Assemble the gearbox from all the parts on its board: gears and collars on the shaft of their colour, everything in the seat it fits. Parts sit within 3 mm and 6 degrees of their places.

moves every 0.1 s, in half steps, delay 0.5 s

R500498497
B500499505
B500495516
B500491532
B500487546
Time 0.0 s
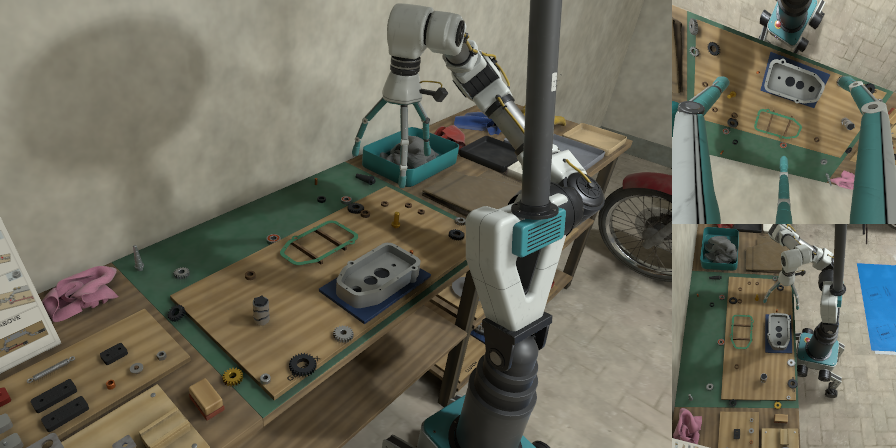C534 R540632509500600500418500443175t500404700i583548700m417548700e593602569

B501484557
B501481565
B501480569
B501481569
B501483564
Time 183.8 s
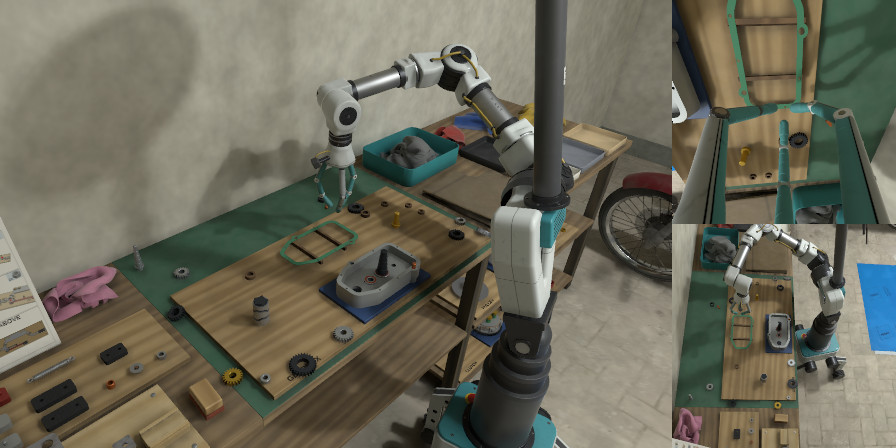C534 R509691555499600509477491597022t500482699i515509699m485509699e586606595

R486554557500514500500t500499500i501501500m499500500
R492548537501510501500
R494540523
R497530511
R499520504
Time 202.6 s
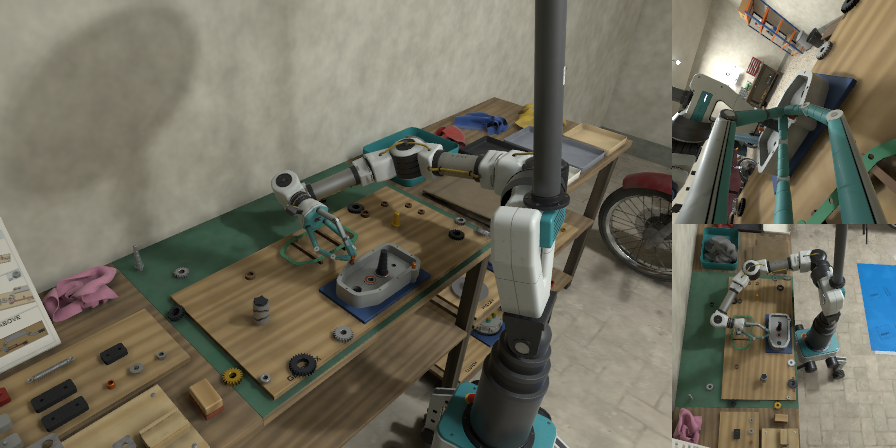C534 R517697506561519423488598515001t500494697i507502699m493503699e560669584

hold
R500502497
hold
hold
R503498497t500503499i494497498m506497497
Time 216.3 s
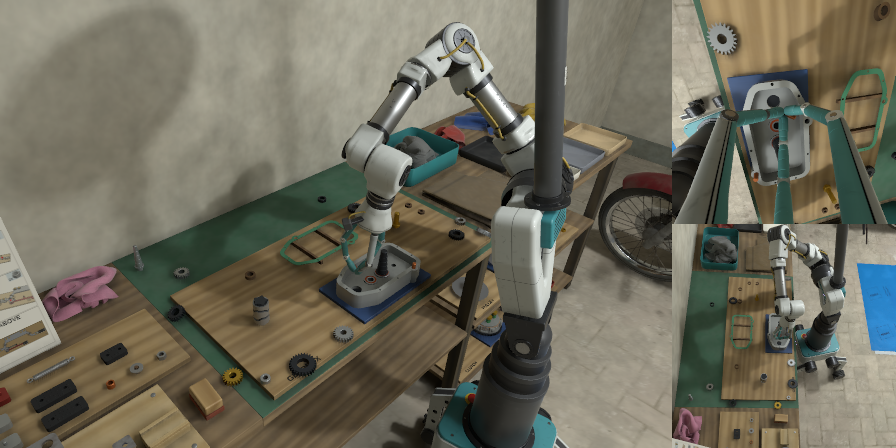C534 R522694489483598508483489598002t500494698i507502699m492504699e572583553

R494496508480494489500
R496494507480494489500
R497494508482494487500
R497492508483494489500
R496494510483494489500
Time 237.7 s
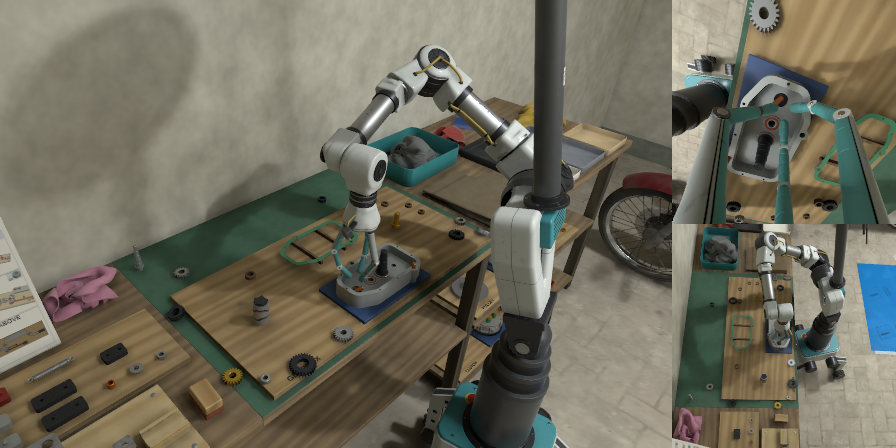C534 R522698488499600500441500581021t500484699i515509700m485509700e563599563

hold
R503496497t500499500i501501500m499501500
R503494497500504500500t500498500i502502500m498501500
R504486496500508500500
R504482493501512499500t500498500i502501500m498501500
R508480489500514497500t500495500i505502500m495503500
R513484487500516497500t500498500i502501500m498501500
R516490487500518497500t500494500i505503500m495503500
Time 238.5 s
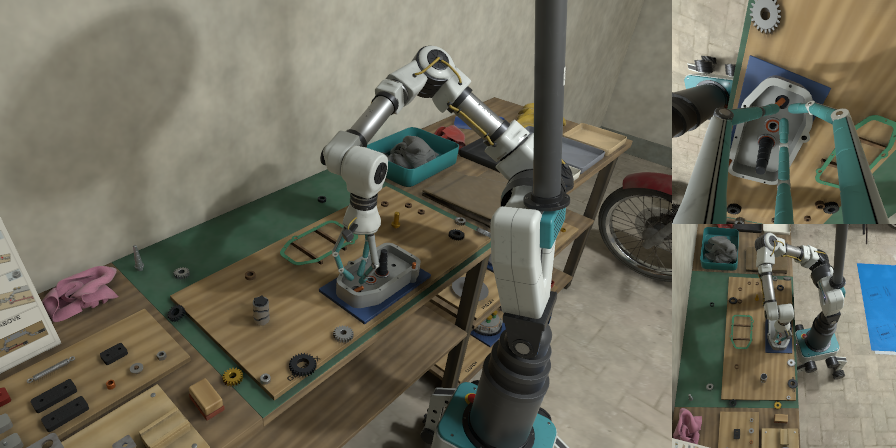C534 R522699488499600500441500581017t500485700i513507700m487507700e563599563

R520494486500520497500t500498500i501501500m498501500
R520496483500522497500t500493500i506504500m494504500
R520498483500522497500t500499500i502501500m498501500e504488490
R518496484500522497500t500494500i506503500m494503500e504488490
R518496484500522497500t500498500i502501500m498501500e506488492
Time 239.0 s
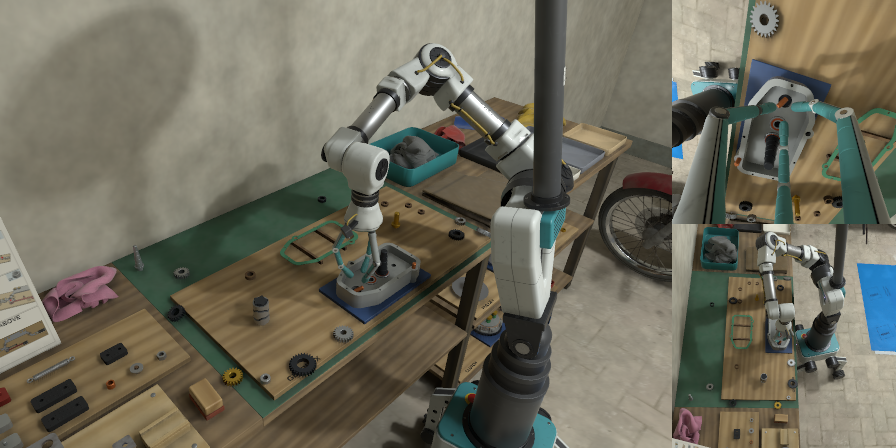C534 R524696487500600500448500585028t500480700i518510700m483510700e564597562

R520496486500522497500t500493500i506503500m494503500
R521498484500520497500t500499500i501501500m499501500
R520498483500520497500t500494500i505503500m495503500
R520498483499522496500t500498500i501501500m498501500
R518500482499522496500t500493500i506504500m494503500
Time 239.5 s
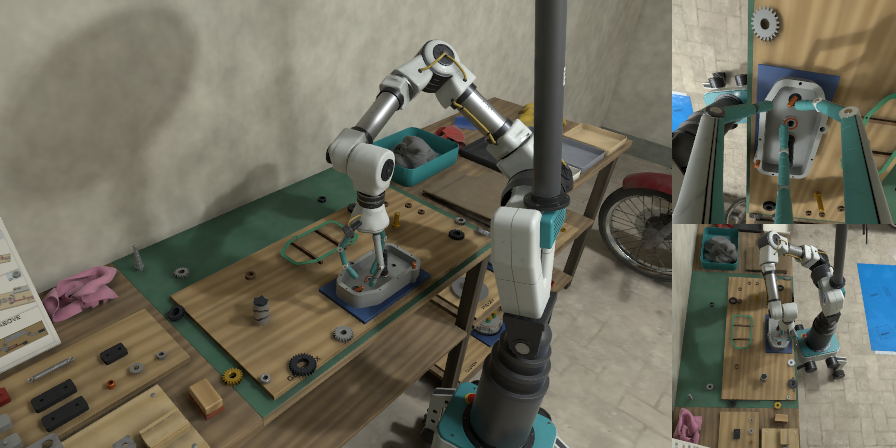C534 R527695484502600499460501592039t500474700i522513700m478513700e564594559

R520500483500522497500t500499500i502501500m498501500
R520500483500520497500t500494500i506503500m495503500
R520500483499518499500t500490500i509505500m491505500
R516506487499514499500t500485500i513508500m487508500
R510512490t500484500i514508500m485509500
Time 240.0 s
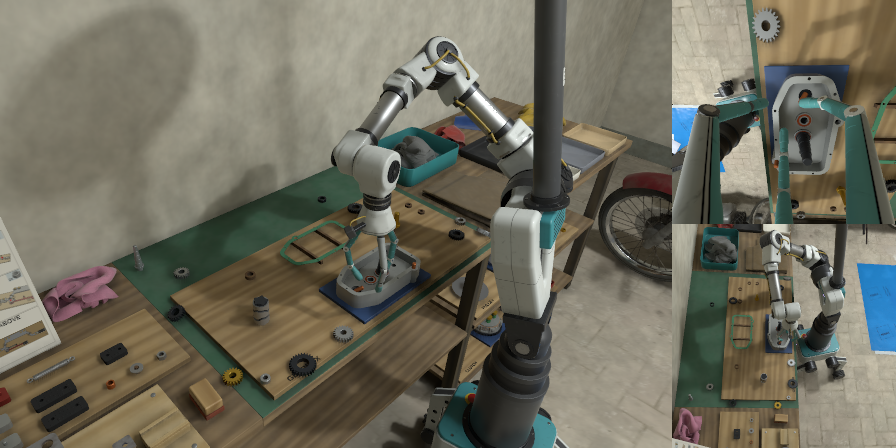C534 R532695481504600499476502597055t500466700i529517700m471517700e565592557

R507520493t500484500i514508500m485509500
R504524496500502500500t500484499i515508499m486508499
R503524497t500488499i512507499m489506499e490508496
R503522497i507504500e493506496
R501518496m497502500
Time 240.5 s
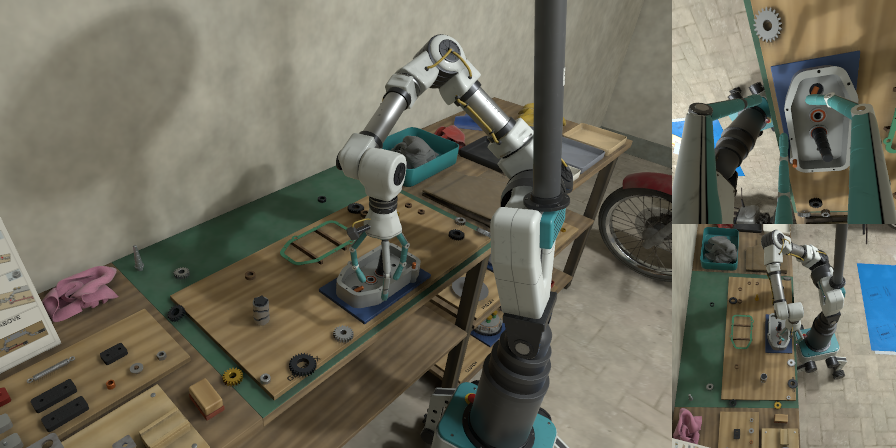C534 R536695478506600497489503599075t500455700i538522700m462522700e566590555

R501514496
hold
R500502497
hold
hold
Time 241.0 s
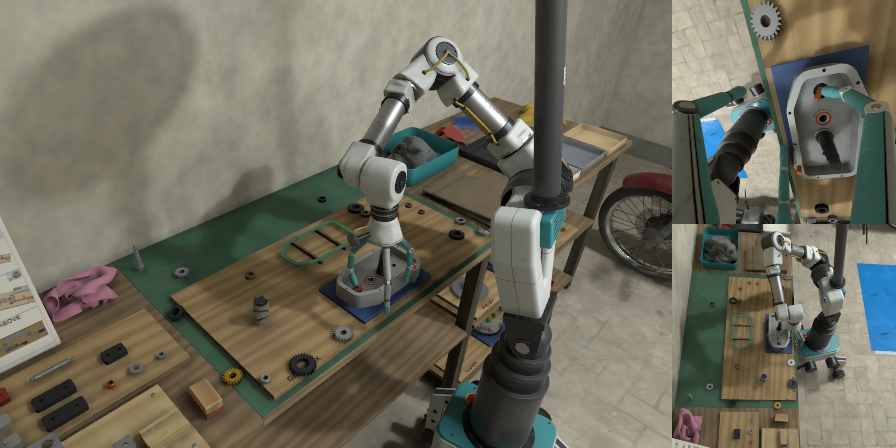C534 R537700477506600497493504600127t500430699i561535699m439535699e564591554

hold
hold
hold
hold
R499500499
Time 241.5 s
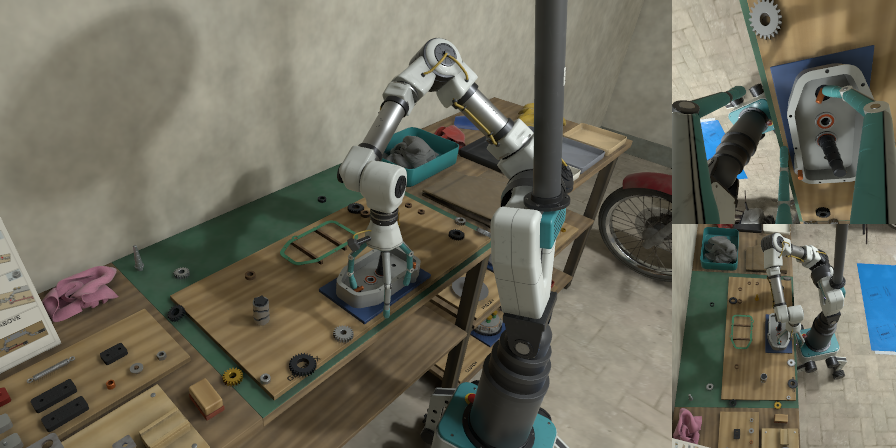C534 R537702477506600497492504600129t500429699i562535700m438536699e564592554

hold
R499502501
R500502500
R500502500
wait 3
R500498497
hold
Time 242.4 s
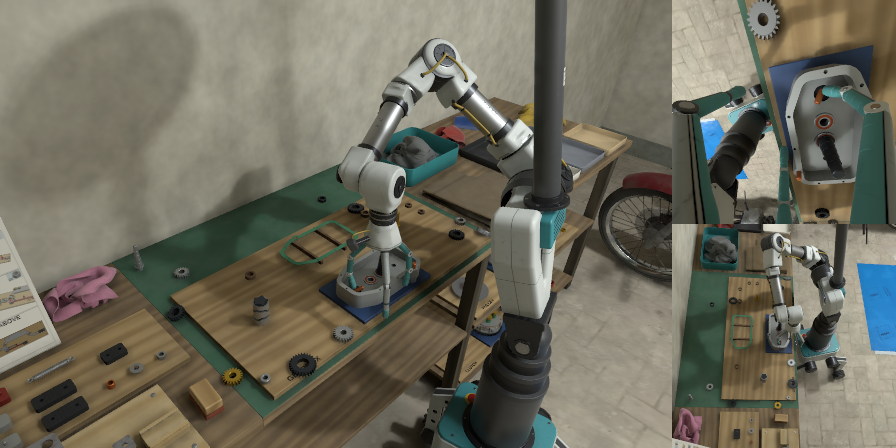C534 R536702477506600497492504600129t500429699i562535700m438536699e564592554

R500500497
hold
R501502496
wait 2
R503500497
hold
R501502499
hold
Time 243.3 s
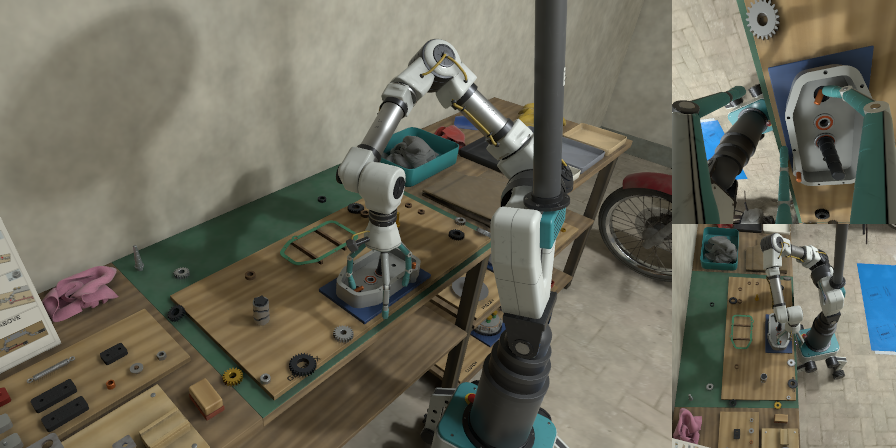C534 R536703477506600497492504600129t500429699i562535700m438536699e563593554

R501502496
hold
R503500497
hold
R503500500
hold
R503500497i499500500
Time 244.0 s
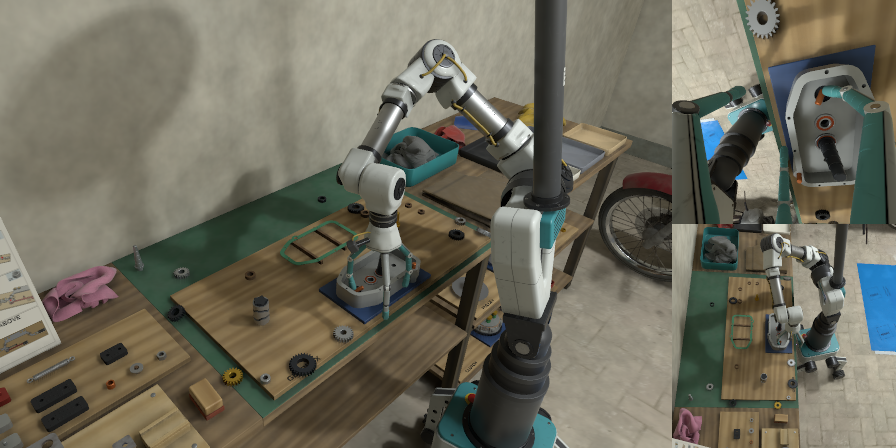C534 R536704477506600497492504600129t500429699i562535700m438536699e563593554

R503500497
Ri498500500
hold
Ri497500500
hold
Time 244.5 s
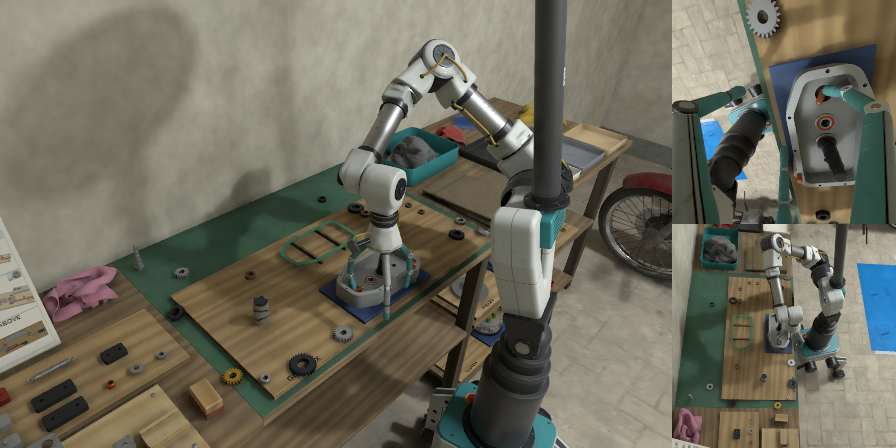C534 R537704477505600497492504600130t500429699i563536700m438536699e563593554

hold
hold
R501498499
hold
R503498500
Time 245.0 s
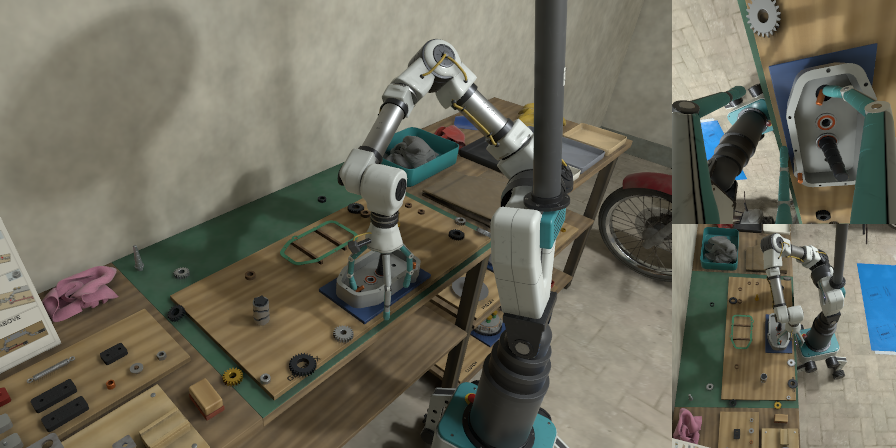C534 R537704477505600497492504600129t500429699i562536699m438536699e563593554

Ri499499500
R504500499i500499500
Ri501500500
R506500497
hold
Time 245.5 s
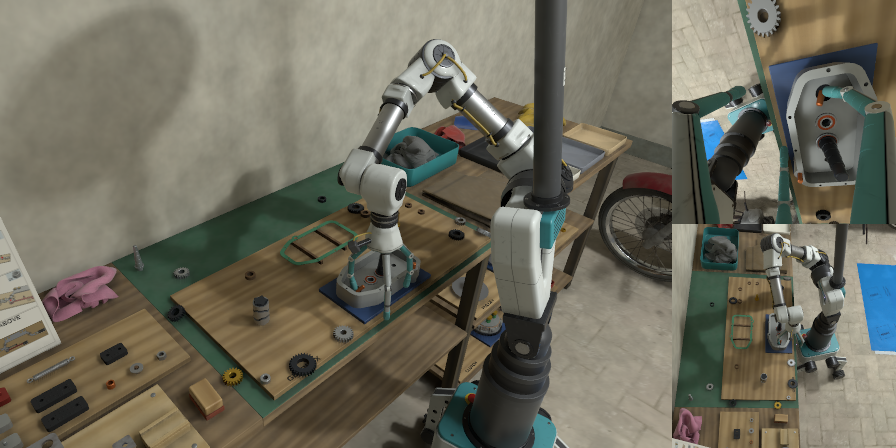C534 R537704477506600497492504600129t500429699i561536699m438536699e563593554

R503500497
Ri499500501
hold
R501500499
Ri498499500
